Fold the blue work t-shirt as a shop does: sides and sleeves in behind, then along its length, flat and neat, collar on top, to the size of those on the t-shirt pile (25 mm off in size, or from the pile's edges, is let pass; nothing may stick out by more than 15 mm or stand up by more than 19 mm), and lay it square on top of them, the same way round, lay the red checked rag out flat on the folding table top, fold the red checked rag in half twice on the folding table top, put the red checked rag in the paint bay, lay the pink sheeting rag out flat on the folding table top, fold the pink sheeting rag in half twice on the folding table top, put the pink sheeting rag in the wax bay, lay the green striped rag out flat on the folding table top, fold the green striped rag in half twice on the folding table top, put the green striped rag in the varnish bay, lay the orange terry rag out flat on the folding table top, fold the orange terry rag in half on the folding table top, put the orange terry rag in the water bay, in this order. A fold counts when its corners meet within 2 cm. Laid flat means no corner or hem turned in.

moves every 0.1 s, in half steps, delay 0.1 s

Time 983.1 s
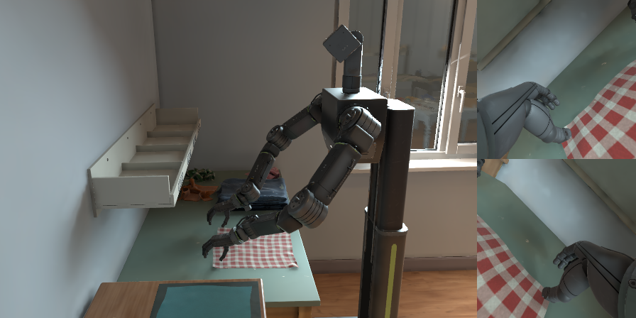C518 R472705663467594496407466486045t512511604i518568605m504568605r489568602l477570592e545625715 L472705596467594504593534487044t512489605i517433605m503432605r489432602l477431592e550634540

R504472500 L503472499
R503480499 L503480499
R501486498 L504486502
hold
R503496499
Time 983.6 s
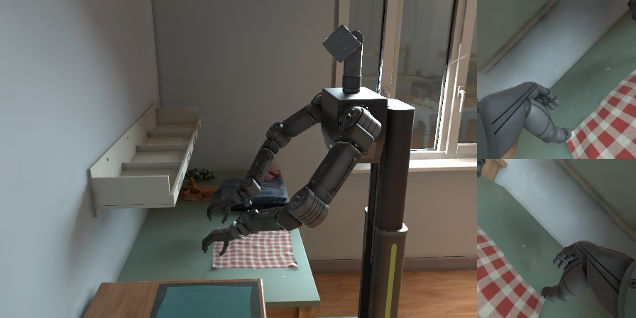C518 R473701663467594496407466486045t513511605i518568605m504568605r489568602l477570592e545623717 L472701596467594504593534487044t512489605i517433605m503432605r489432602l477431592e550633538

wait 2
L503498499
Rt500503500i500497500m500497500r500497500l500497500 Lt500497500i500503500m500503500r500503500l500503500
R511494501501500498500t500508500i500491500m500495500r500492500l500492500 L510494498t500492500i500505500m500509500r500505500l500505500
R519488502500500496500t500510500i500495500m500495500r500495500l500494500e497486512 L519490498499502497500t500493500m500505500r500505500l500505500
R534480503501498494500t500505500i500495500m500495500r500495500l500495500e502478523 L535482496500502496500i500505500m500505500r500505500l500505500e501484474
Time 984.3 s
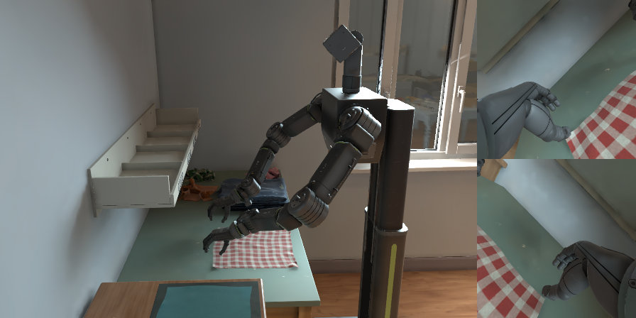C518 R474700663468595496407468486032t513518605i518561605m504563605r489563602l477563592e545623718 L474700596467594504593533487033t512483605i517437605m503438605r489437602l477436592e550632537

R549472503502496492500t500504500i500496500m500495500r500495500l500496500e507474532 L549476494500504491500t500496500i500505500m500504500r500505500l500505500
R566468504501494489500t500503499i500498500m500499500r500496500e514468542 L565470493499506488500t500496500r500504500
R578464503501492487500t501515496i500493499m500497499 L577468492498508486500t501492498i500503499m500502499r500503500
R585466502502492486500t500503499i500499500m500499500 L586468491496510485500t500499500i500501500m500501500
R588468501503490484500t501511497i500494499m500496499 L589468493497510483500t500492498i500504499m500503499
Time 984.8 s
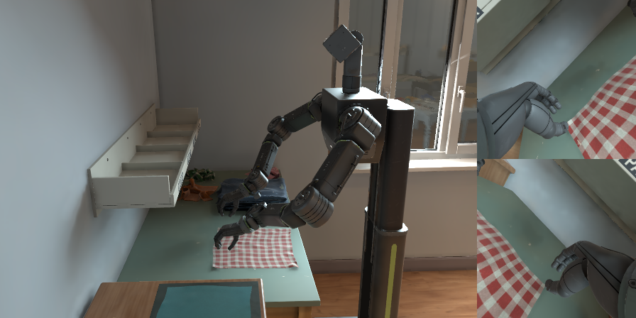C518 R489694664475597496405475481018t513527603i518556605m504559605r489558602l477560592e548616726 L488694595475597505595525482022t513477604i517442605m503442605r489442602l477440592e552627528

R592472501504490482500t499493502i500502501m500499501 L591474494497510483500t501485496i500508499m500505499
R594476502502490481500e522470537 L592480497497510483500t500502500i500500501m500499500
R596482503503490484500e522474533 L593486495497512483500t500507502i500497501m500498501
R596488503503488484500i500501500 L593492495497512483500
R597496501504488482500 L596496494494512484500e519484474
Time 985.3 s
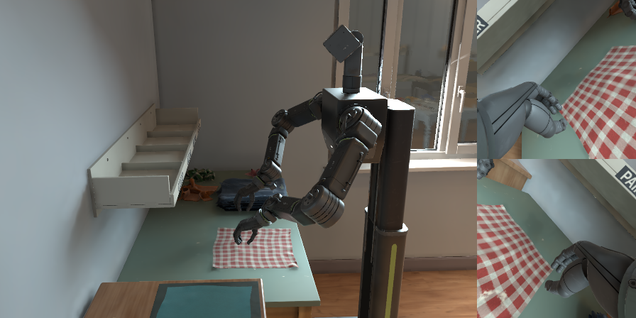C518 R508690664487599497404487474024t512521605i518557606m504558606r489558602l477560592e553611734 L507691594487599504596514474023t513478605i517443605m503443605r489442602l477440592e558623520

R595500500504488482500 L597500496494512484500
R594502502504488482500 L595500496494514484500
R595504505505486485500 L594502493494514484500
R593504504505486485500e521492516 L596504494494514484500
R591504503505486485500 L595506496494514484500
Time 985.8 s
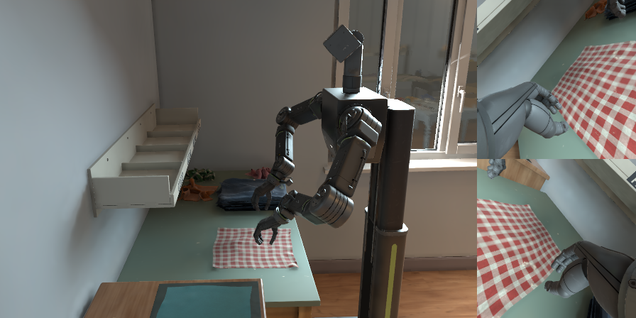C518 R528691665499600500406498465024t512521605i518557605m504558606r489558602l477560592e559610738 L527691593498600500594502465024t513479605i517443605m503443605r489442602l477440592e563622515

R583506501505486485500 L588508497496512485500
R574508502506488487500 L577508496495512487500e513496491
R559508501505490489500 L561506497496508489500
R544504501 L545504499497508492500
L528502497
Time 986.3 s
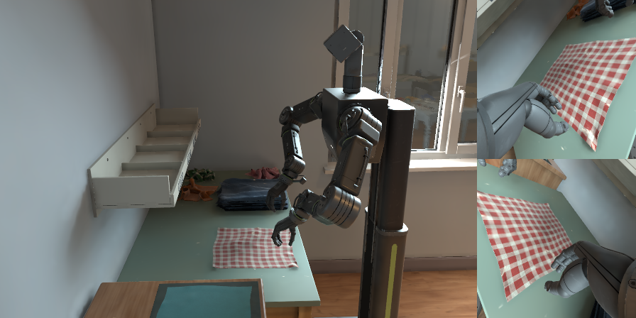C518 R540692666506600503409506458024t512521605i518557605m504558606r489558602l477560592e562609740 L540692593505600498591494459024t513479605i517443605m503443605r489442602l477440592e566621513

R513500500
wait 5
L501500498
hold
hold
hold
R504502497 L503502499499498502500
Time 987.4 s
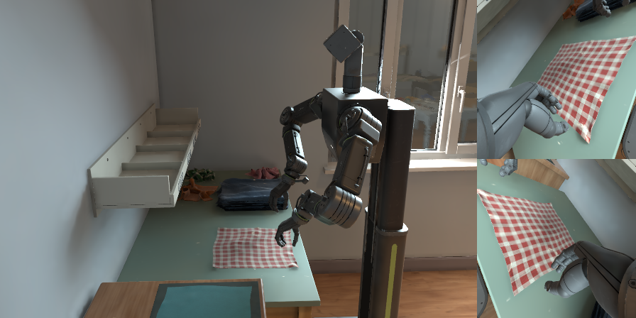C518 R542692666506600503410507458024t512521605i518557605m504558606r489558602l477560592e562610740 L541693592506600497590493458024t513479605i517443605m503443605r489442602l477440592e567621513

R507508494499502502500 L504506500
R511514492 L506512501501496503500
R514520489498506504500 L508518502503494504500
R518526486497506505500 L510524502502492505500
R519532482497508505500 L511530501501492507500
